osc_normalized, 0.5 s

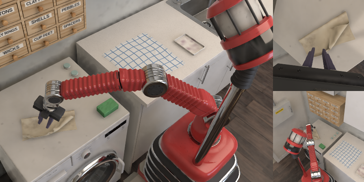R 538 617 921, 26 16 -95, -85 -43 -30, 31. Camera -255 931 2120, 42 -50 -76, -69 -72 10

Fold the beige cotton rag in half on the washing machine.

[0.011, -0.228, 0.002, -0.227, 0.228, 0.445, 0.47]
